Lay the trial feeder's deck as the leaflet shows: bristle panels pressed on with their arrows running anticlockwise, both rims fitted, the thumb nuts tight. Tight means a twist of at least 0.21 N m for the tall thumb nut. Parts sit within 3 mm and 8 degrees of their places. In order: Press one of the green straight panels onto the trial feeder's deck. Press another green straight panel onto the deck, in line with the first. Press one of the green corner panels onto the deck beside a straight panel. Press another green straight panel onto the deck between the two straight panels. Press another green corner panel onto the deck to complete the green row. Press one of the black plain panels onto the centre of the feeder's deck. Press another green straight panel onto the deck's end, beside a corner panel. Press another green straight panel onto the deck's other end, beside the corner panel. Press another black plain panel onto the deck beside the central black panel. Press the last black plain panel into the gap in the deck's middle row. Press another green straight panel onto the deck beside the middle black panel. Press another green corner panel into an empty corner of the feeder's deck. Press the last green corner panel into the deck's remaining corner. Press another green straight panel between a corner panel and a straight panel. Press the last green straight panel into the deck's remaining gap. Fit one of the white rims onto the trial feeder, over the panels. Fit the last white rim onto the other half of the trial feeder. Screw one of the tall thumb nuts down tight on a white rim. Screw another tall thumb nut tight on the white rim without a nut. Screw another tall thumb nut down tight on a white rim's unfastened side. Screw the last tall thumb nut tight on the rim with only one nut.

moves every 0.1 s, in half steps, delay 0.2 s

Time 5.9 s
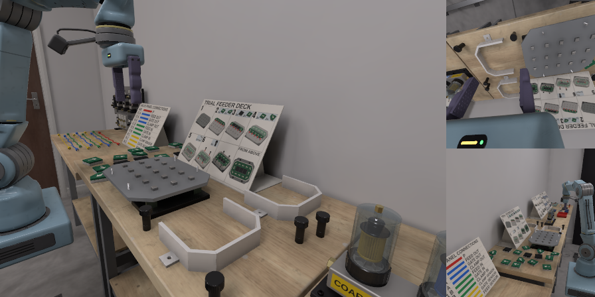C515 R451509363501600500433501575072e377457397

hold
R491502511
R477506528500498500500
R458516552500496500500
R442528573500496500491
R432538585500494500500
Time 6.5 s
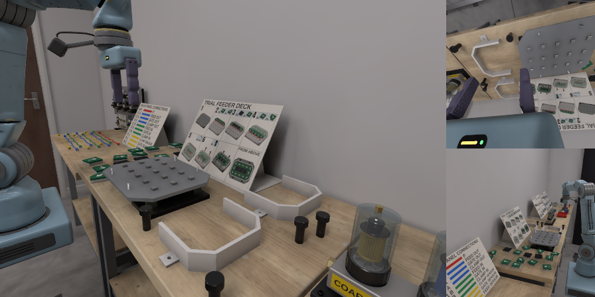C515 R447510367501600500433501574072e373456397

R429542588500494500500
R432542588499494501500
R431544590499494501500
R432544585501494501500
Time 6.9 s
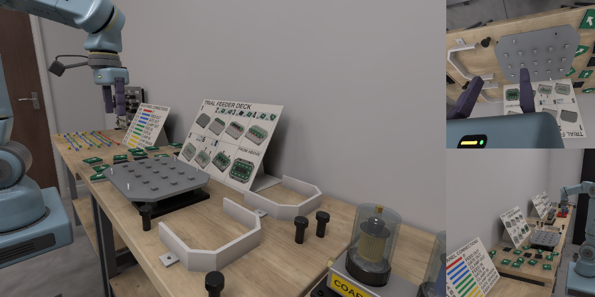C515 R433519386501600500430501571063e354454391

R432546585501494501500
R429546588501494501500
R431546587500496500500
R432546585500496500500
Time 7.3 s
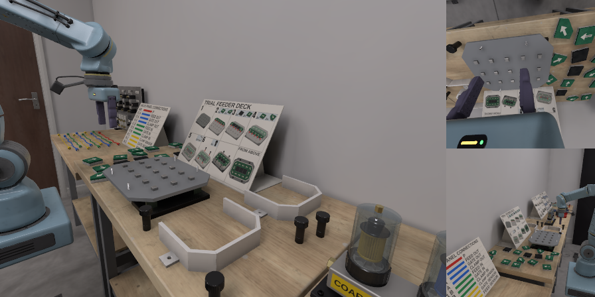C515 R418529405501600499426501568063e343454385

R432546585501494501500
R434548587501494501500
R432550588500494500500
R434548587500494500500
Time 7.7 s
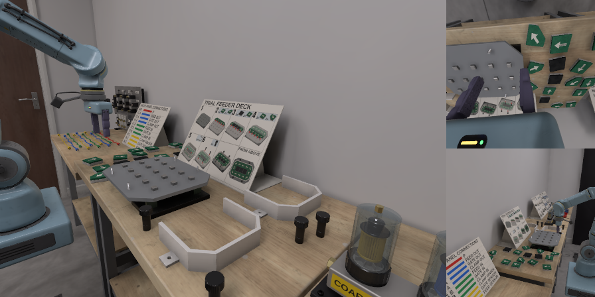C515 R403539424500600500424501565063e340455384

R434548584501496501500
R435548585501496501500
R434550587501494501500
R434550587501494501500
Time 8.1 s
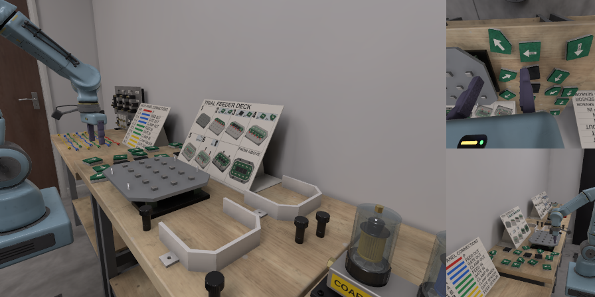C515 R387550443500600499421501562063e345454389

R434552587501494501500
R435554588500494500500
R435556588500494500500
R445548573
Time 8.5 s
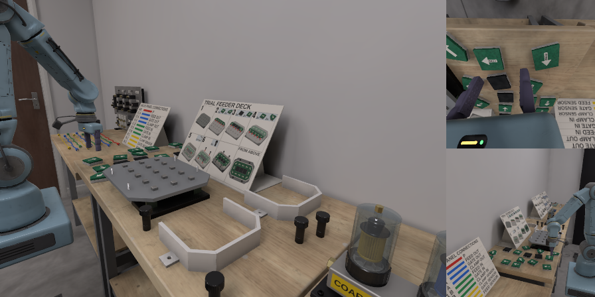C515 R371563464500600499418501557063e356455409

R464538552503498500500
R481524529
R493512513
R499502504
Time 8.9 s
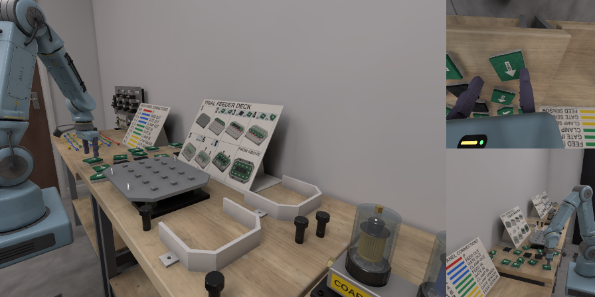C515 R362571475500600500417501556063e360457422

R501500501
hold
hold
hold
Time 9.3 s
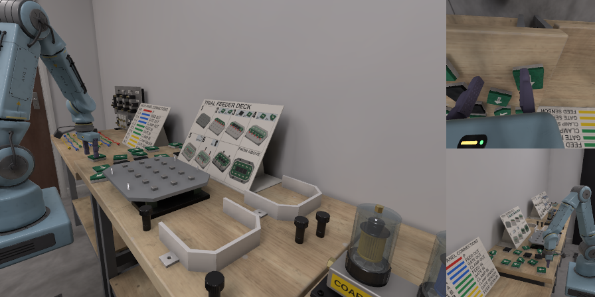C515 R362572476500600500417500556063e360458424

R498492507
R498484518
R495486538500504500500
R492496558499506501500
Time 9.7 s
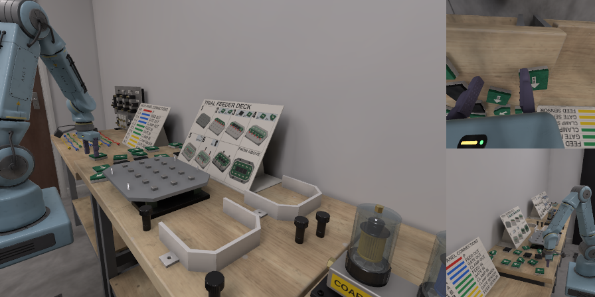C515 R361571477500600500417500556063e360458424

R491508565499506501500
R489518561500506500500
R492522541500506500500
R497522523
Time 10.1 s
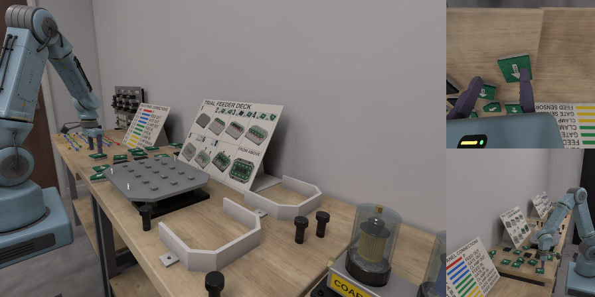C515 R360570490500600499419500559063e362461431

R500520508
R500518503
R500520500
R500520500
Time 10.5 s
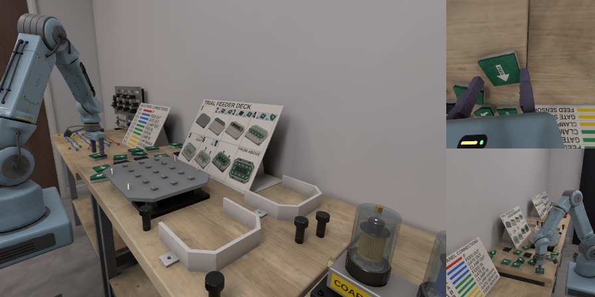C515 R359576494499600499420500561063e363465440

hold
R500504500501500499460
R501500499501500499460
R501500499500500500460
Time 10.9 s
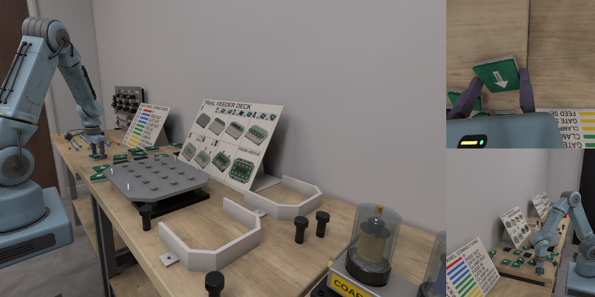C515 R359578494500600500420500561062e363465442

R501500499500500500460
R500500500500500500490
R500500500500500500490
R500500500500500500490
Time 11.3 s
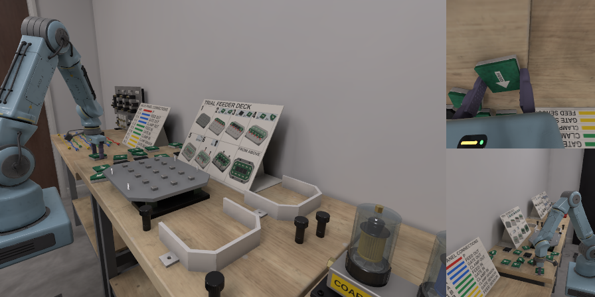C515 R359578494500600500420500561054e363465441

hold
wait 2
R504478496500498500500
R513452490500494500500
R539436471500484500500
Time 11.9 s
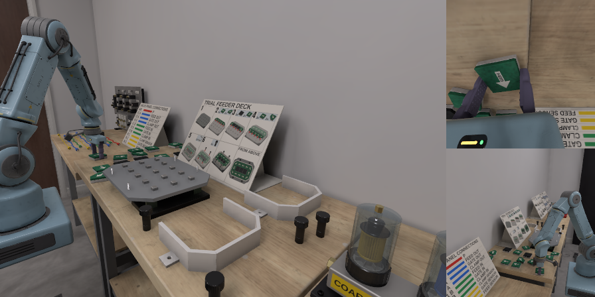C515 R359578494500600500420500560054e363465441

R564432451499472501500
R582442438500464503500
R589454433500460500500
R594466431500458500500
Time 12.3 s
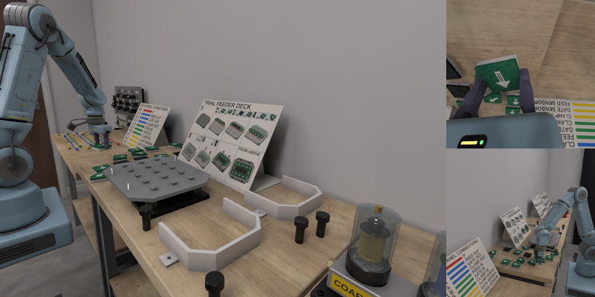C515 R370564486500600500412500547054e364460428

R593474429500458500500
R596480426500456500500
R597484425499456499500
R597486428499456499500
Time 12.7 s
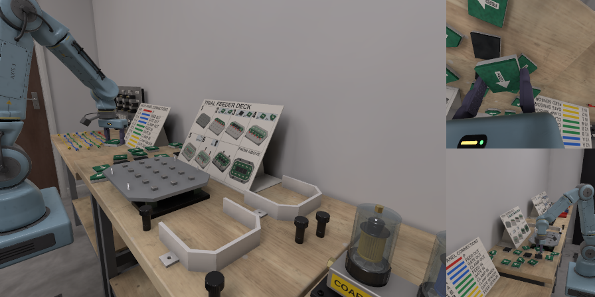C515 R390557471500600500402500518054e363456414

R597490428500456500500
R599494426500456500500
R599496426500456500500
R596498429499456499500
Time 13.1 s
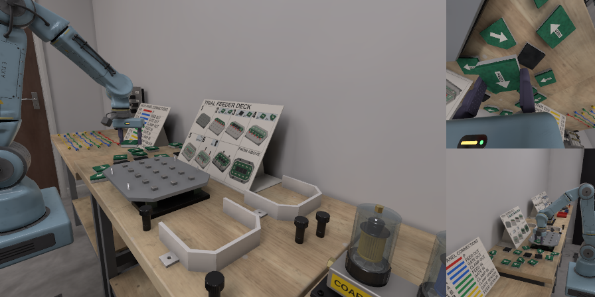C515 R412555454500600500401500485054e365455408

R596500426499456499500
R599504426500456500500
R593508429500458500500
R571514447500466500500
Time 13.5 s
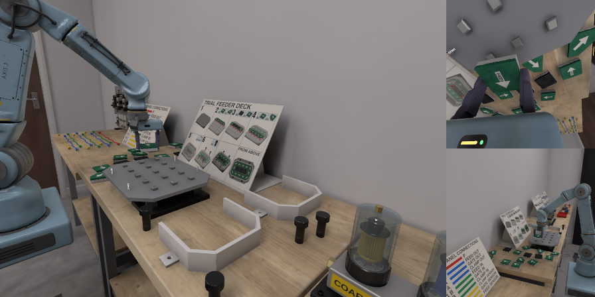C515 R433554438501600499412500453054e373457406

R549514464501478499500
R524508482500490497500
R506502494499496499500
hold
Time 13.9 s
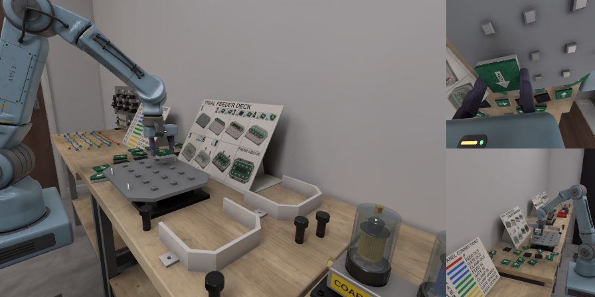C515 R447557427501600499424500435054e384460405

hold
R500506503503500500500
R501512504
R500518503
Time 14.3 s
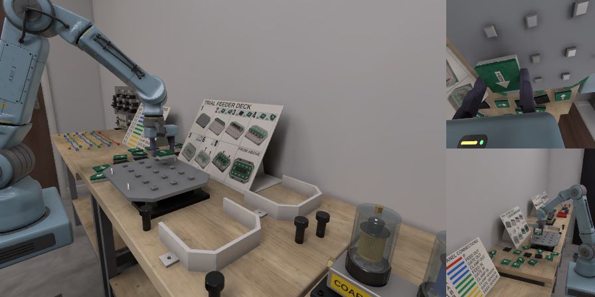C515 R448557428501600499425500434054e385460404

R499520501
R500522500
R500522500
R500528500
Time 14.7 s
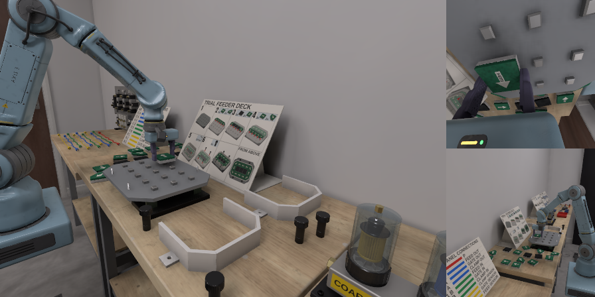C515 R448561428501600500425500434054e387461405

R500532500500500500500
R500528500
R500526500
R499512501
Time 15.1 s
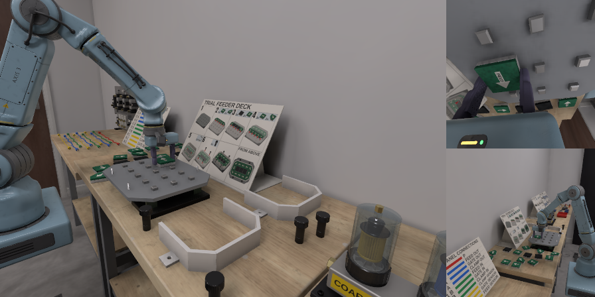C515 R448564428503600501425503434054e389461405

R499498501
R499494501
hold
hold
